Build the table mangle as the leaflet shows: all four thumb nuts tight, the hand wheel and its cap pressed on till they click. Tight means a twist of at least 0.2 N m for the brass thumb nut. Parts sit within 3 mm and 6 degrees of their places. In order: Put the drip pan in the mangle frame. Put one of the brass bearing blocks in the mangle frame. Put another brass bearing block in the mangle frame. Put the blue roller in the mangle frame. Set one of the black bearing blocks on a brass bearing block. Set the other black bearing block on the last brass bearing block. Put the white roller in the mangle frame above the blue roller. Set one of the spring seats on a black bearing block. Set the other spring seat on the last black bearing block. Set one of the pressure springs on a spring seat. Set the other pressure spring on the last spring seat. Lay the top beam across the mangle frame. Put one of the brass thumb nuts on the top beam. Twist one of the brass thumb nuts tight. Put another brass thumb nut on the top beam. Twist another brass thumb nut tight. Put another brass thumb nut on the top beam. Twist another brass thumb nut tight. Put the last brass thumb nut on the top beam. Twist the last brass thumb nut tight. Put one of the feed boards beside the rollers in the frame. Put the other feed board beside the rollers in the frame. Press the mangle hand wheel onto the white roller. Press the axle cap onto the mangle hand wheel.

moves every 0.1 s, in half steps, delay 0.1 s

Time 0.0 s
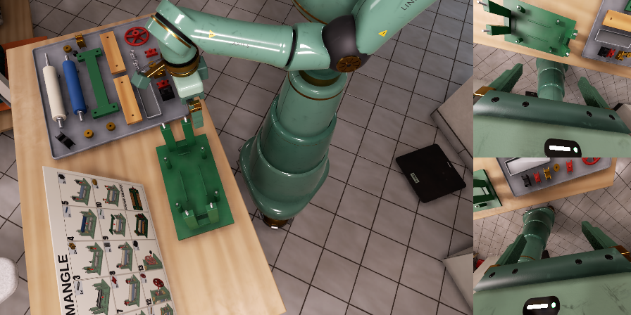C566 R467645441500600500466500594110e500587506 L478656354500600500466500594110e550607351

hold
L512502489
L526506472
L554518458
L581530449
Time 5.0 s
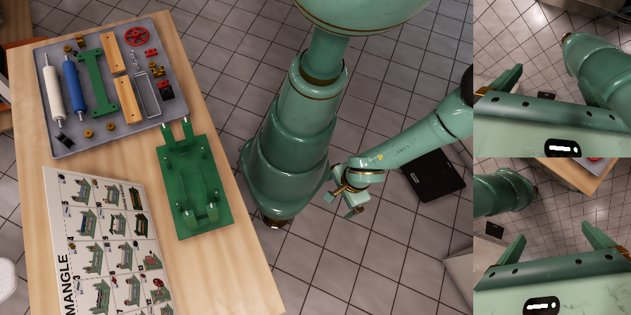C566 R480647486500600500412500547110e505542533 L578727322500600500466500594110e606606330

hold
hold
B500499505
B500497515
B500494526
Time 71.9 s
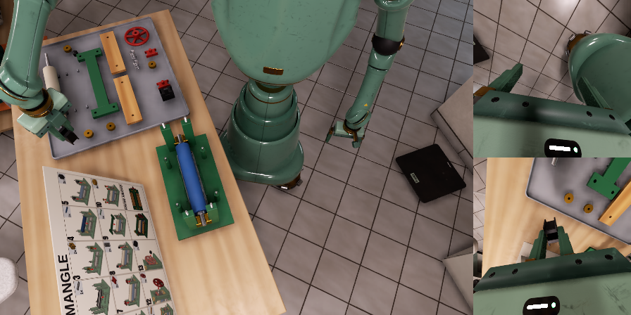C566 R391694354499600499549501587023e400625425 L618817413500600500402500518110e624695440

R606462441500472500500
R606464441500470500500
R606466441500470500500
R606468441500470500500
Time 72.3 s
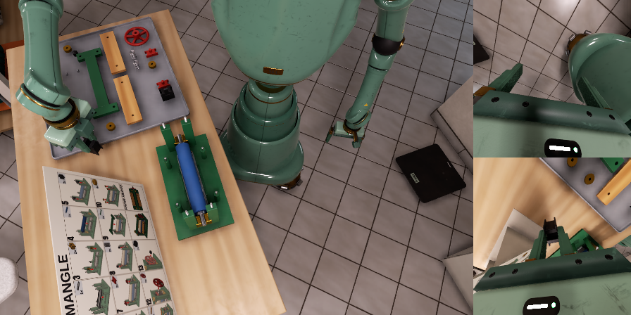C566 R413686342499600500529500596023e404622413 L618816413500600500402500518110e624695440

R606470441500470500500
R606472441500470500500
R608474439499470499500
R608476439499470499500
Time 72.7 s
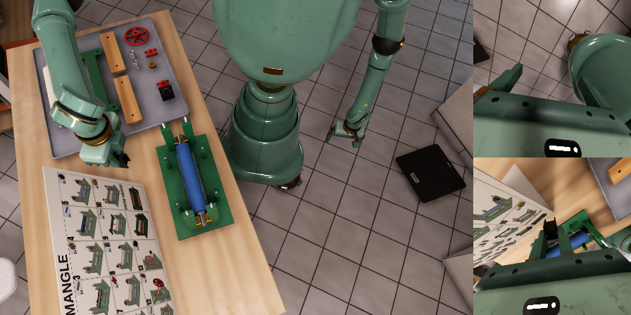C566 R434679329499600500508500600023e413619397 L618816413500600500402500518110e624695440

R609478438500470500500
R609480438500472500500
R609486441500474500500
R605490442499476499500
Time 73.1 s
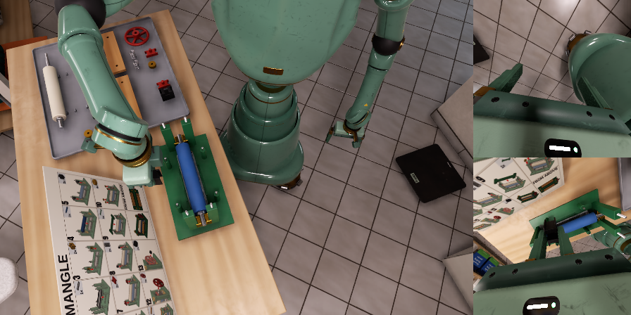C566 R457675315499600501487499599023e429617381 L618817413500600500402500518110e624695440

R595496449497478500500
R579504456497482500500
R555512468
R533518480
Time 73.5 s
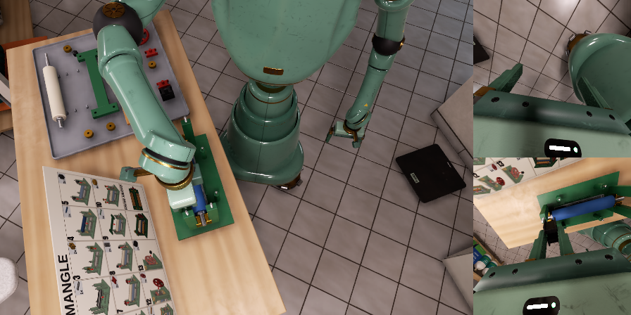C566 R477674304499600501471499596023e449618370 L618817413500600500402500518110e624695440

R513514490
hold
hold
hold
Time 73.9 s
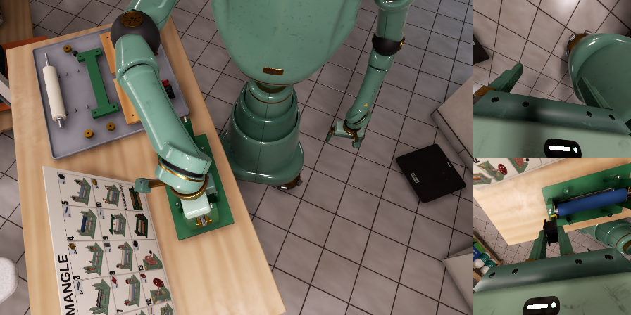C566 R481677301500600500470500595023e455620368 L618817413500600500402500518110e624695440

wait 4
R498514504500498500500
R498528507503498500500
R498534504
R500528500
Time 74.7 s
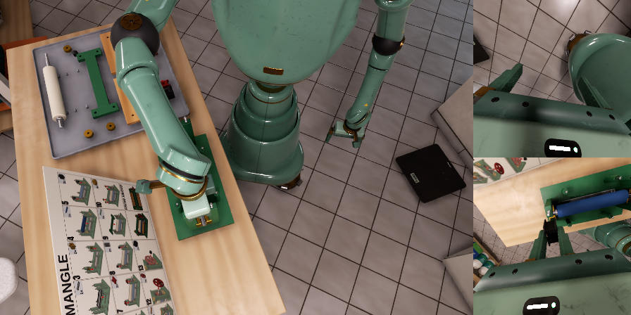C566 R481681302500600501470499595023e454622369 L618817413500600500402500518110e624695440

R500522500
R500514503
R501508501
R500506500
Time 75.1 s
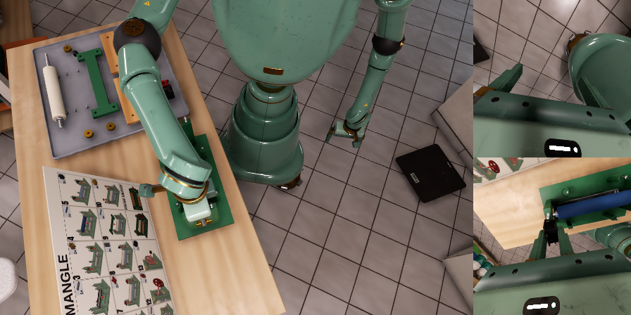C566 R481685302500600501470499595023e454625368 L618817413500600500402500518110e624695440

R500510500
R500512500
R499522501
R500530503
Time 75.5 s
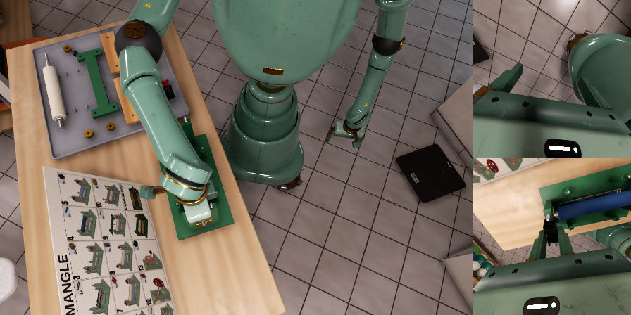C566 R481687302500600501470499595023e455626368 L618817413500600500402500518110e624695440

R500540503
R499546501e508518500
R500550503
R500548503
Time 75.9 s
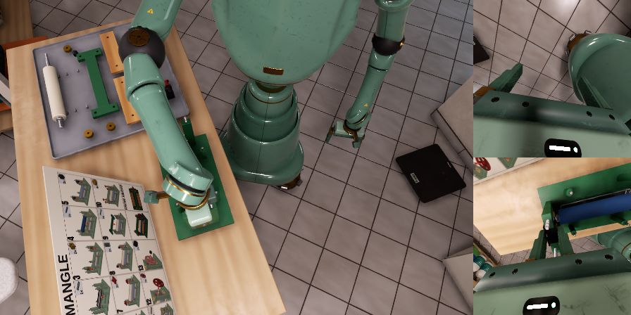C566 R481696302500600501470499595023e455630368 L618816413500600500402500518110e624695440

R500542503
R499534501
R499524501
R500516503
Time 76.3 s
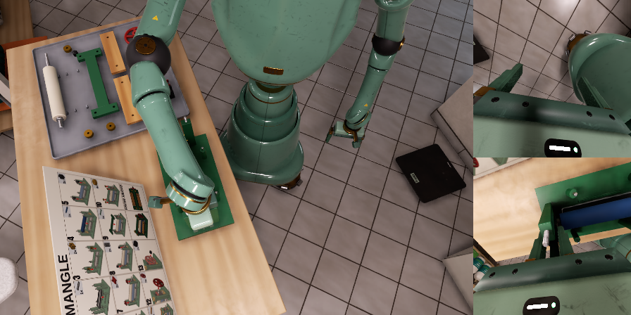C566 R481705302500600501470499595023e457635368 L618817413500600500402500518110e624695440

R500508503
hold
hold
R499504501500500500514
R499504501500500500508
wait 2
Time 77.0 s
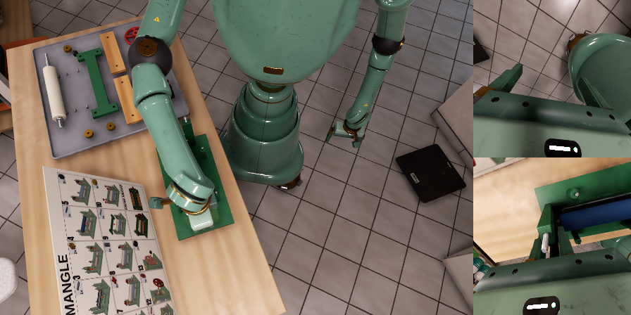C566 R481706302500600501470499595023e458636368 L618817413500600500402500518110e624695440

hold
R501500501
R501492501
R500484500
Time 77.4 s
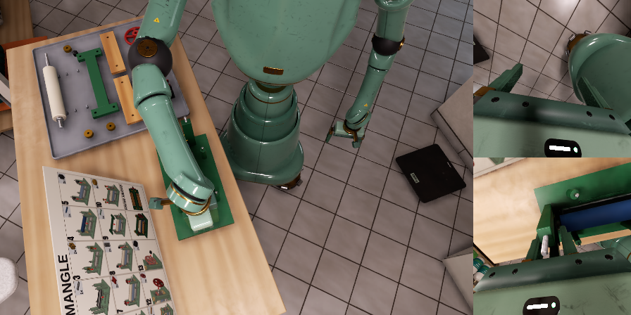C566 R481706302500600501470499595031e458636368 L618817413500600500402500518110e624695440

R500472500
R500462500
R500450500
R500440500
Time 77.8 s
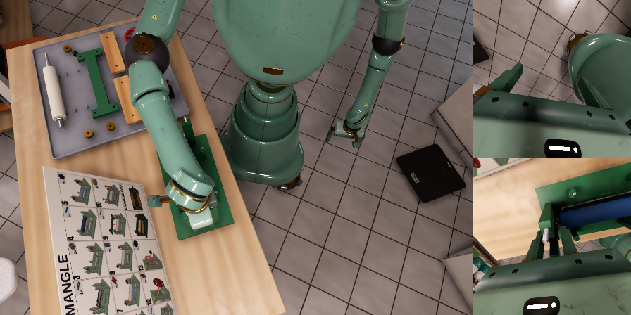C566 R481701302500600501470499595031e457633368 L618817413500600500402500518110e624695440

R499430501
R500422503
R497414511501500499500
R491408525503500497500
